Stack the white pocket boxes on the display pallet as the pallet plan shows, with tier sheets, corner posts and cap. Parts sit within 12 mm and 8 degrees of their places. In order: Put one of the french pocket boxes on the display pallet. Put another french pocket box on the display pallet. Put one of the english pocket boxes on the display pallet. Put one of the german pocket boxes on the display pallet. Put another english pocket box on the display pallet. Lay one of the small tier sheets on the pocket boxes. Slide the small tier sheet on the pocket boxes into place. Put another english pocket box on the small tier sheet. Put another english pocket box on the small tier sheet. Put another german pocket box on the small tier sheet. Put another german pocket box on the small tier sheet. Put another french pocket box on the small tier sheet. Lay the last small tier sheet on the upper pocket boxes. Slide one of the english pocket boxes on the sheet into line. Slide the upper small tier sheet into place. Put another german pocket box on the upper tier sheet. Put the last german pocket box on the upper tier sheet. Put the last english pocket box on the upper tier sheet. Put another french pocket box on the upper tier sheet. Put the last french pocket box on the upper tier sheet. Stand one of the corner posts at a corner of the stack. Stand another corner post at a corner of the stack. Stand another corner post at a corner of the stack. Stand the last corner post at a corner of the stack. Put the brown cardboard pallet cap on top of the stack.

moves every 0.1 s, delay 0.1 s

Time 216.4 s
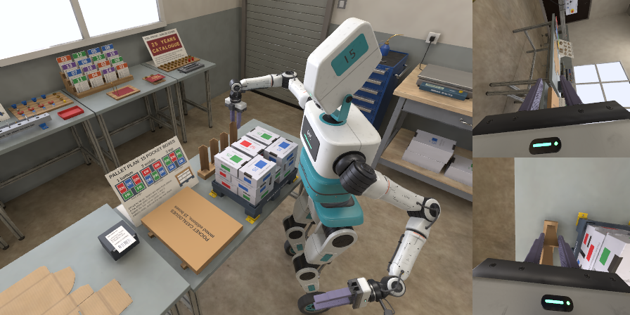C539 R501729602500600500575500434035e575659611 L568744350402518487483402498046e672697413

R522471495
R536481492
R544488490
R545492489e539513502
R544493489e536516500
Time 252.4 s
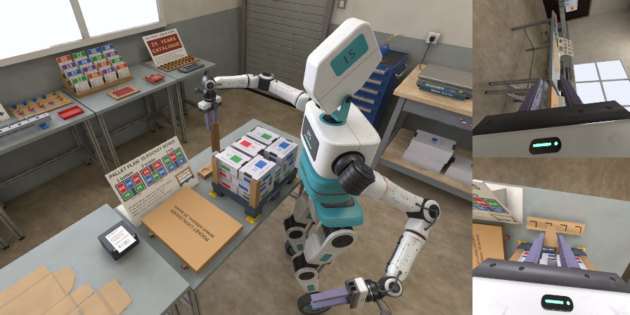C539 R468713574500600500568500573035e542653591 L564744352402518490482402498046e671697411

B494500451
B494500443
R500500501 B493501436
R501500501 B492501430
L500500500 B492501426
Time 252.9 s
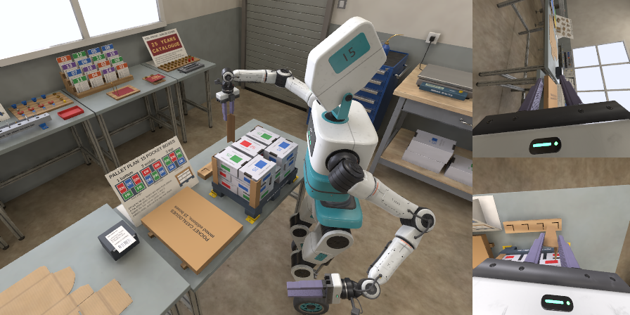C539 R490714597500600500580500561035e569653602 L546744362402518507483402501046e660697401

B491500423
B491500422
B491501422
L500500500 B492501423
B492501426
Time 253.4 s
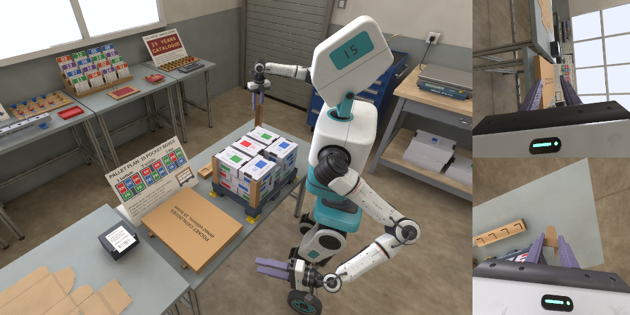C539 R540714629500600500595500532035e612653609 L518744388409517537484402507046e640697389

L500500500 B492500431
B493500437
B494500443
R499500500 B494501451
L500500499 B495500460
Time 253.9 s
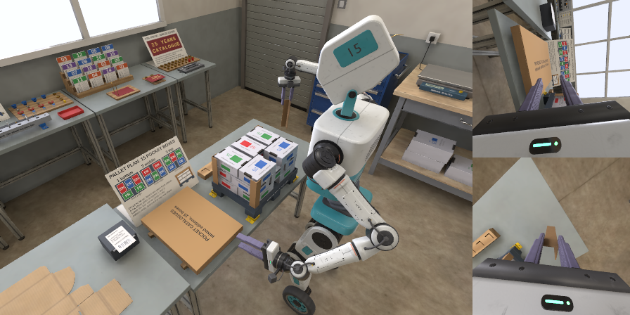C539 R585714642500600500600500507035e650653604 L503744415422518559486402511046e621697385

B497500470
R499500500500500499500 B498500480
R498500500 B499500490
R498499499 L501500498
L501500499
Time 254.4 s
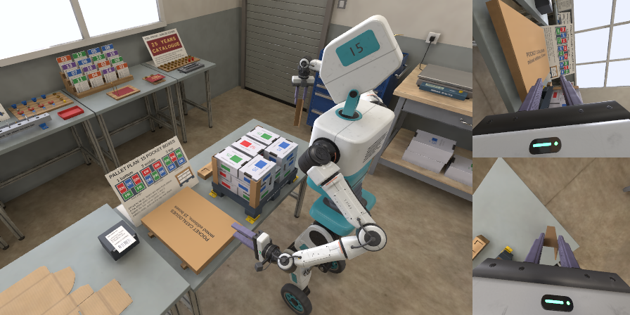C539 R604714644500600500600500497035e664653600 L499744426428518567487402512046e613697384

hold
hold
R500500487500502500500
R499500473500505500500
R499499461500508500500
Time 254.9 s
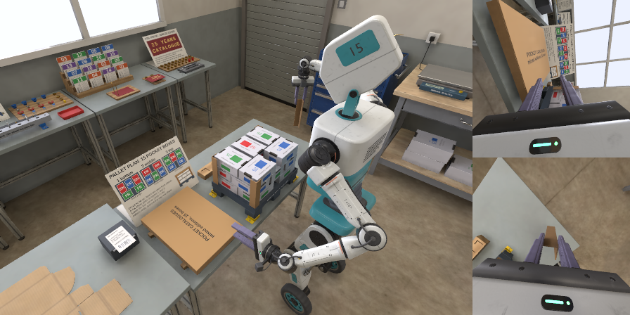C539 R603714641501600500600499496035e665653599 L499744426428518567487402512046e613697384

R499498452500510500500
R499499448499511500500
R499499446499511500500
R499499445499511500500
R499499445499511500500
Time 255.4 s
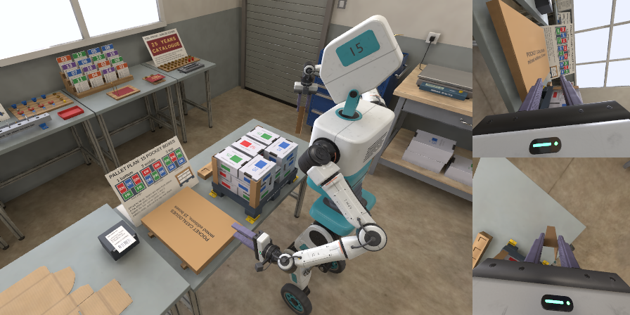C539 R602713619500600501598500479035e675653598 L499744426428518567487402512046e613697384

R499500446498511500500
R499500446498511500500e498496500
R498499445499511500500e495494501
R498499445499511500500e488492501
R497500445499511500500
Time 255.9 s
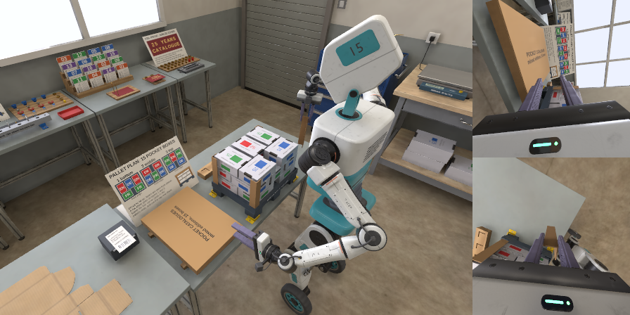C539 R602713586500600501591501458035e676651598 L499744426428518567487402512046e613697384

R496500446499511500500
R490501447498511500500
R485503451498510500500
R486504464499507499500
R489503478499505500500e476490497
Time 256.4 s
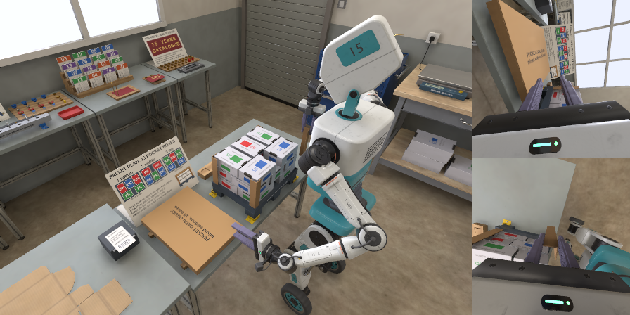C539 R597713557500600501580501440035e660647599 L499744426428518567487402512046e613697384

R491502485499503500500e485480495
R491501484499502500500e487454486
R489502487499503500500e487442478
R486502490e485457479
R484502491500501501500e482477485
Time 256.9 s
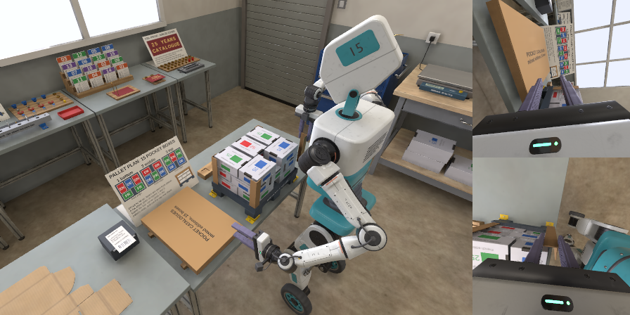C539 R592715548501600500576500435035e649629593 L499744426428518567487402512046e613697384

R483503492e481486488
R487502494e485489490
R494501497
hold
R500500500
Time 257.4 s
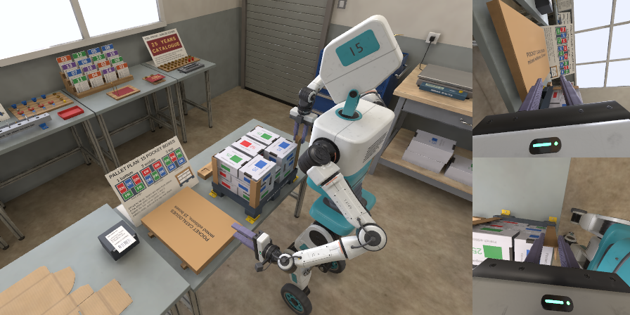C539 R585716544500600500575500434035e641621586 L499744425428518567487402512046e613697384

hold
R500501500
R500503500
R500505500
R501506500e498498498
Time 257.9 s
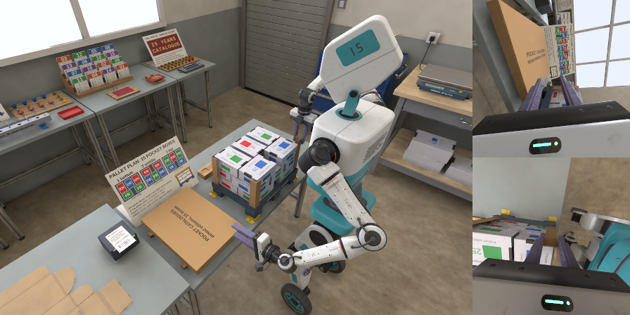C539 R585717544500600500575500434035e640621587 L499744426428518567487402512046e613697384

R501506500e498497497
R500505500e498498498
R500505500e497498498
R500506500e497497497
R500506500e497497497
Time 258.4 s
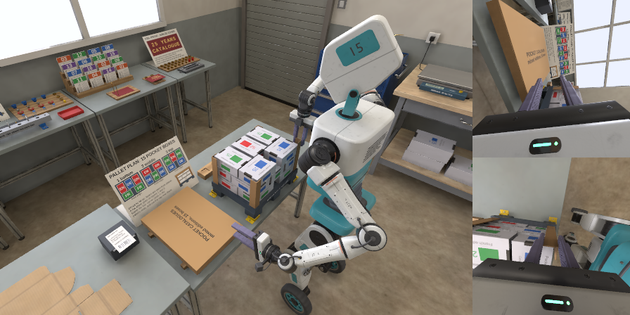C539 R585720544500600500575500434035e639620586 L499744426428518567487402512046e613697384

R500505500e497497497
R500505500e497497497
R500506500e497497497
R500506500e496497496
R500505500e497497497
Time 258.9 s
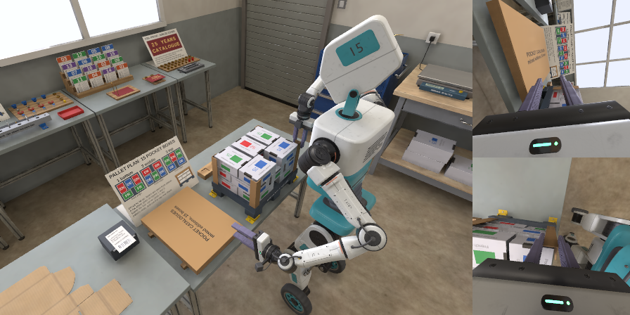C539 R585723544500600500575500434035e637619584 L499744426428518567487402512046e613697384

R500505500e497498497
R500505500e496497496
R500505500e496497496
R500505500e496498497
R500504500e498499498
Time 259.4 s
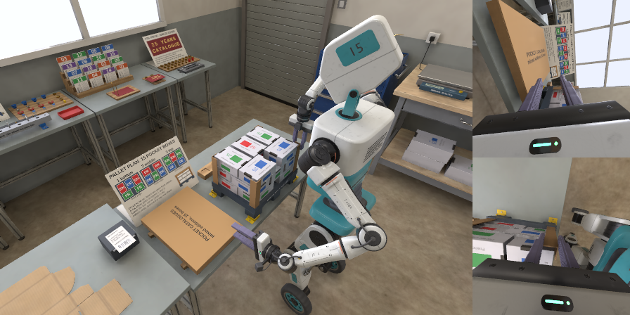C539 R585726544500600500575500434035e635617582 L499744426428518567487402512046e613697384

Re499499499
R500500500
hold
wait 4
R500500500500500500510
hold
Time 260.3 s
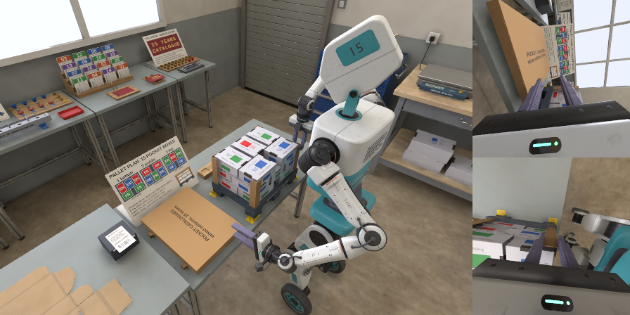C539 R585727544500600500575500434035e635617581 L499744426428518567487402512046e613697384

hold
hold
hold
R500493500 L500506500501500501500
R500483500 L500516499502499502500e499522515
R500474500 L500528499503499503500e496533523
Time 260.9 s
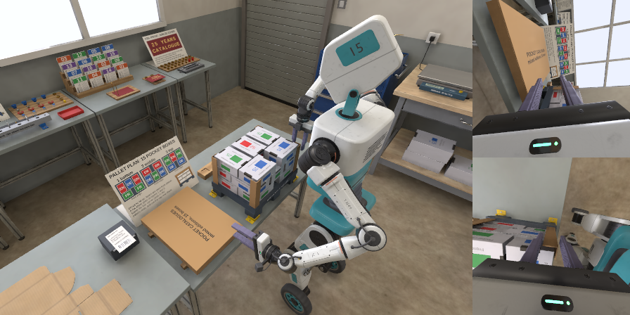C539 R585726544500600500575500434045e635616581 L499745426428517567488402512046e613698385

R500470500 L499538499504499505500e488536523
R499469507 L499543499505499506500e481535521
R498467518 L499544499505499505500e477533520
R496466527 L497537501504499504500
R494466532 L493527505503499503500
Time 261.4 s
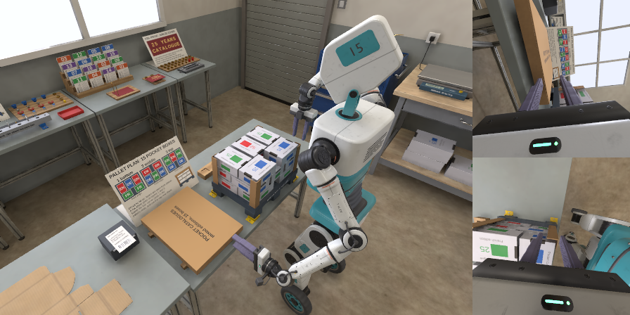C539 R585709548499600500575501434045e645612581 L499766425426504567497400503046e606717397

R491467533 L488516509e483511504
R490469533 L485508512e488506501
R492475529 L484503513e492505502
R494482522 L486500513e494504503
R496489513 L490500509e496503502
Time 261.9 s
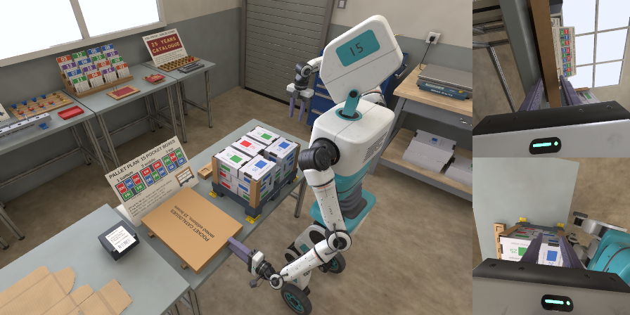C539 R580692565500600499575500434045e653613583 L492774430425500566500400500046e596724401

Le498501500
L499500500
R500500500500500500497 L500499500500500500460
L500500500500500501460
L500500500500500500460
